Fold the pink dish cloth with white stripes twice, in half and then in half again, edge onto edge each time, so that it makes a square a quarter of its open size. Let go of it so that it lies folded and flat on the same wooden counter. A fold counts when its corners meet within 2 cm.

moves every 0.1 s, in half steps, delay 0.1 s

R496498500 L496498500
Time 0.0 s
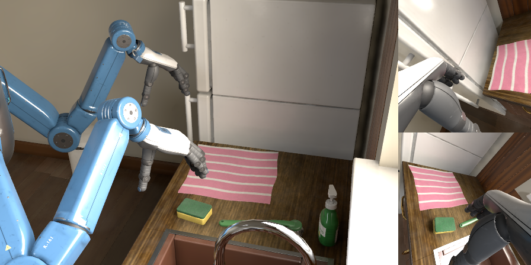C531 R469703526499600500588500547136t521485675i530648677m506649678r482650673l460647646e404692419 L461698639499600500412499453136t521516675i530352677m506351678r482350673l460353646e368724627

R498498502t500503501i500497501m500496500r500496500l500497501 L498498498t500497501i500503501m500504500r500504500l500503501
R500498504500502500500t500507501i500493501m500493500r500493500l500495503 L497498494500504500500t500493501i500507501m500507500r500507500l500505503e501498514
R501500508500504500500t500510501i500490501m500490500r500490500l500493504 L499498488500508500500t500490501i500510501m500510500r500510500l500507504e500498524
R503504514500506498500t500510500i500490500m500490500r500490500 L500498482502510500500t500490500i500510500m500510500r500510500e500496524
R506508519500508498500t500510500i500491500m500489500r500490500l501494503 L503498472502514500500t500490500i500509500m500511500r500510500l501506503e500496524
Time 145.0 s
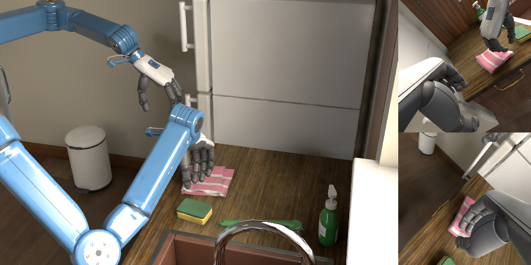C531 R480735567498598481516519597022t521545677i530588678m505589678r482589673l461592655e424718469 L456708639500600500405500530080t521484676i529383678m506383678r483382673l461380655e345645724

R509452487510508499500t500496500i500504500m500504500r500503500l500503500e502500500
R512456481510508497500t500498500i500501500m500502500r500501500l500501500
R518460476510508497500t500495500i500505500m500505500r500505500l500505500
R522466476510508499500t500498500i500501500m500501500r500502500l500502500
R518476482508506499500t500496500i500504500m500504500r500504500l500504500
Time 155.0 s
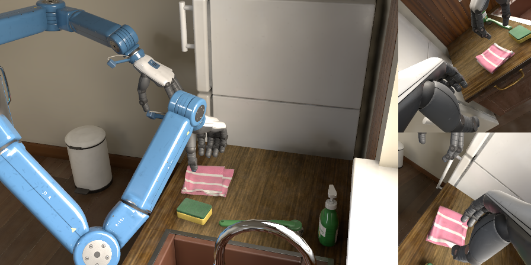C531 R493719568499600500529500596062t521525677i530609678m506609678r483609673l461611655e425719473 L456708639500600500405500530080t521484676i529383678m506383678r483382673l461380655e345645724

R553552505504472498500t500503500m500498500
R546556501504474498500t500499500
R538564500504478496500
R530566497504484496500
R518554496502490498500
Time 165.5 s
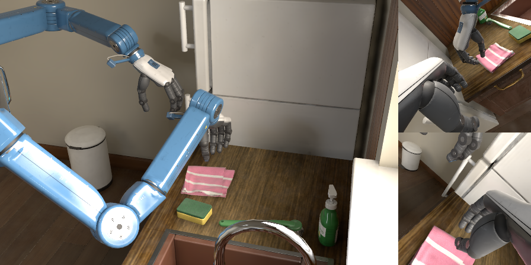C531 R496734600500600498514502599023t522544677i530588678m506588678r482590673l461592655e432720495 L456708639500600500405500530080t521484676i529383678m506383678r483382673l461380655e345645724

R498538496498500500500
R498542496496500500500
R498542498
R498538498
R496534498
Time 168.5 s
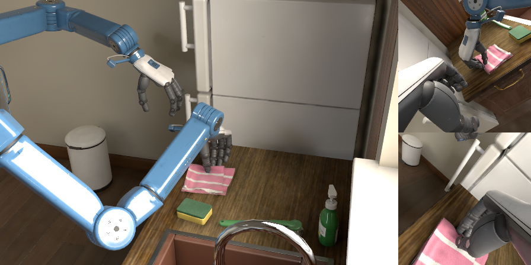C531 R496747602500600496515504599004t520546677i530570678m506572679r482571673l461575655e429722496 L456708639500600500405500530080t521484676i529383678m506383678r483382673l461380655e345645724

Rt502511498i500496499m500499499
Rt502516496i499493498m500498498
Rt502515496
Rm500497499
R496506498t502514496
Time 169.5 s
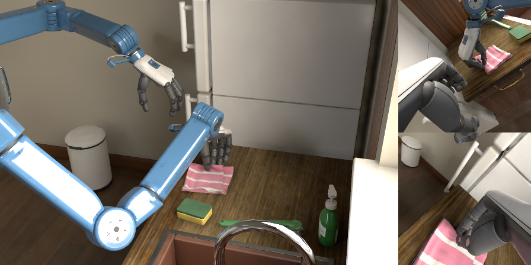C531 R496745602500600498515502599000t521550676i530569678m506569677r482570673l461573655e428723495 L456708639500600500405500530080t521484676i529383678m506383678r483382673l461380655e345645724

R498464502506498499500
R498466502
R500468502504500500500
R500472502506500499500
R498478500
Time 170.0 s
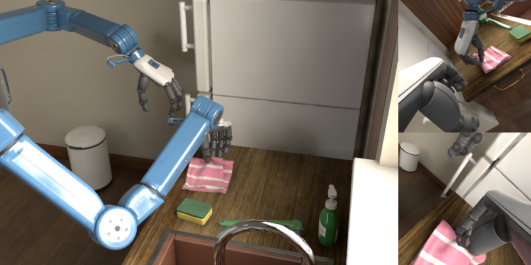C531 R496736603500600503514497599000t521551676i530569678m506569677r482570673l461573655e430721495 L456708639500600500405500530080t521484676i529383678m506383678r483382673l461380655e345645724

R496486500
hold
R498498500
hold
hold
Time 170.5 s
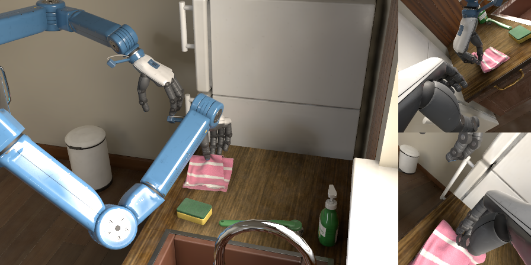C531 R496735603500600503514496599000t521551676i530569678m506569677r482570673l461573655e430721496 L456708639500600500405500530080t521484676i529383678m506383678r483382673l461380655e345645724

hold
hold
hold
hold
hold
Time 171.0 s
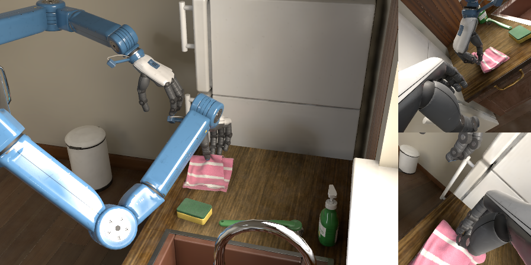C531 R496735603500600504514496599000t521551676i530569678m506569677r482570673l461573655e430721496 L456708639500600500405500530080t521484676i529383678m506383678r483382673l461380655e345645724

hold
hold
hold
hold
hold
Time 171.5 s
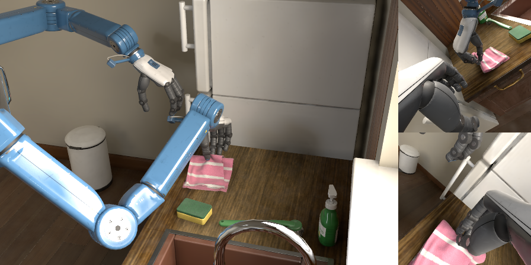C531 R496735603500600504514496599000t521551676i530569678m506569677r482570673l461573655e430721496 L456708639500600500405500530080t521484676i529383678m506383678r483382673l461380655e345645724

hold
hold
hold
hold
hold
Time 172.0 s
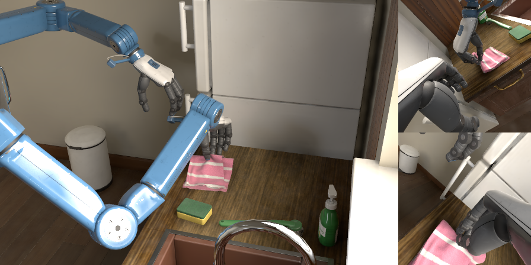C531 R496735603500600504514496599000t521551676i530569678m506569677r482570673l461573655e430721496 L456708639500600500405500530080t521484676i529383678m506383678r483382673l461380655e345645724

hold
hold
hold
hold
hold
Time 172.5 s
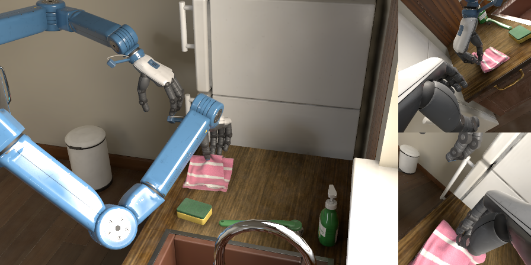C531 R496735603500600504514496599000t521551676i530569678m506569677r482570673l461573655e430721496 L456708639500600500405500530080t521484676i529383678m506383678r483382673l461380655e345645724

hold
hold
hold
hold
hold
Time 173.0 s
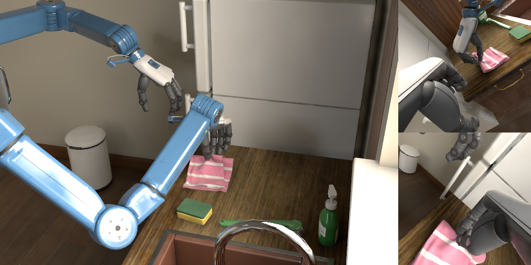C531 R496735603500600504514496599000t521551676i530569678m506569677r482570673l461573655e430721496 L456708639500600500405500530080t521484676i529383678m506383678r483382673l461380655e345645724

hold
hold
hold
hold
hold
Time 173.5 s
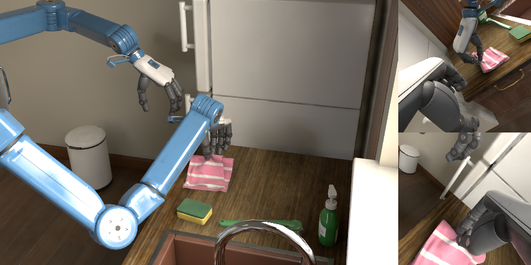C531 R496735603500600504514496599000t521551676i530569678m506569677r482570673l461573655e430721496 L456708639500600500405500530080t521484676i529383678m506383678r483382673l461380655e345645724

hold
hold
hold
hold
hold
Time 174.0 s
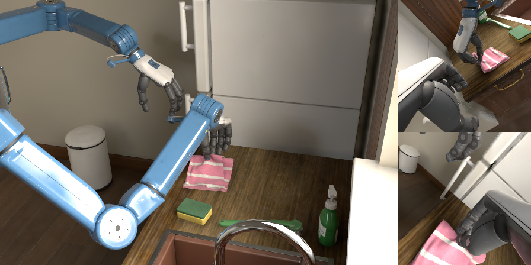C531 R496735603500600504514496599000t521551676i530569678m506569677r482570673l461573655e430721496 L456708639500600500405500530080t521484676i529383678m506383678r483382673l461380655e345645724

hold
hold
hold
hold
hold
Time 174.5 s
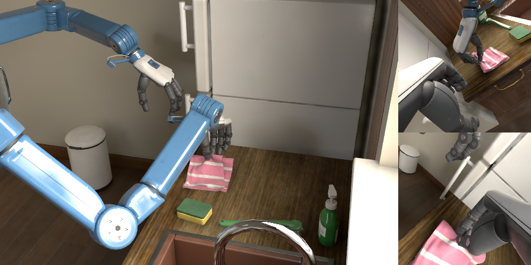C531 R496735603500600504514496599000t521551676i530569678m506569677r482570673l461573655e430721496 L456708639500600500405500530080t522484676i529383678m506383678r483382673l461380655e345645724

hold
hold
hold
hold
hold
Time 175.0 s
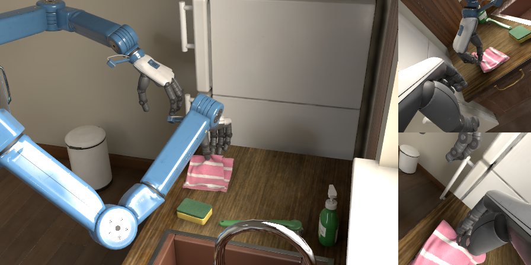C531 R496735603500600504514496599000t521551676i530569678m506569677r482570673l461573655e430721496 L456708639500600500405500530080t521484676i529383678m506383678r483382673l461380655e345645724

hold
hold
hold
hold
hold
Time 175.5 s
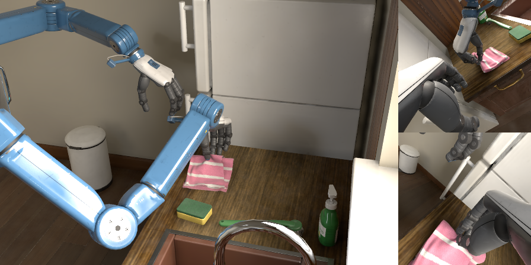C531 R496735603500600504514496599000t521551676i530569678m506569677r482570673l461573655e430721496 L456708639500600500405500530080t521484676i529383678m506383678r483382673l461380655e345645724

hold
hold
hold
hold
hold
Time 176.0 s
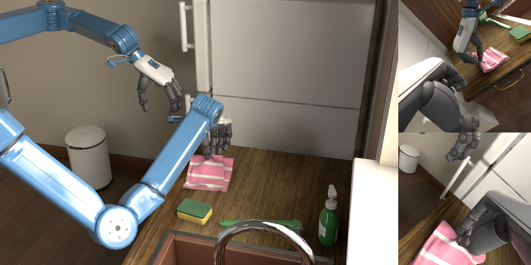C531 R496735603500600504514496599000t521551676i530569678m506569677r482570673l461573655e430721496 L456708639500600500405500530080t521484676i529383678m506383678r483382673l461380655e345645724

hold
hold
hold
hold
hold
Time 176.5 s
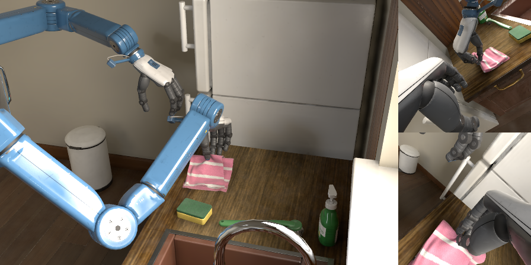C531 R496735603500600504514496599000t521551676i530569678m506569677r482570673l461573655e430721496 L456708639500600500405500530080t521484676i529383678m506383678r483382673l461380655e345645724

hold
hold
hold
hold
hold
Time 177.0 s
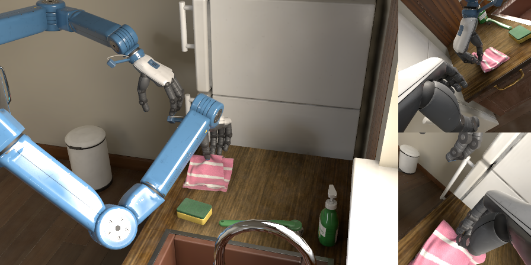C531 R496735603500600504514496599000t521551676i530569678m506569677r482570673l461573655e430721496 L456708639500600500405500530080t522484676i529383678m506383678r483382673l461380655e345645724

hold
hold
hold
hold
hold
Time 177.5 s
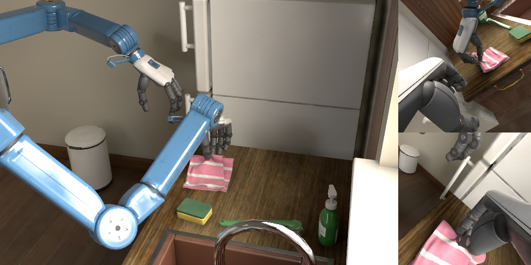C531 R496735603500600504514496599000t521551676i530569678m506569677r482570673l461573655e430721496 L456708639500600500405500530080t521484676i529383678m506383678r483382673l461380655e345645724

hold
hold
hold
hold
hold
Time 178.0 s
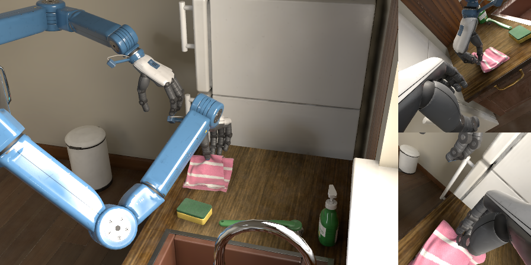C531 R496735603500600504514496599000t521551676i530569678m506569677r482570673l461573655e430721496 L456708639500600500405500530080t521484676i529383678m506383678r483382673l461380655e345645724

hold
hold
hold
hold
hold
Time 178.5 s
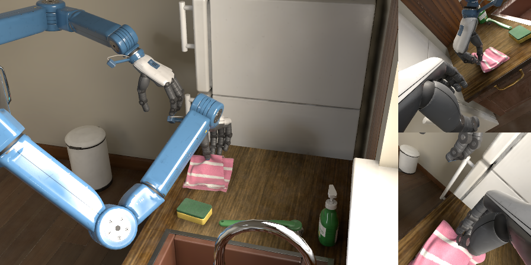C531 R496735603500600504514496599000t520551676i530569678m506569677r482570673l461573655e430721496 L456708639500600500405500530080t521484676i529383678m506383678r483382673l461380655e345645724

hold
hold
hold
hold
hold
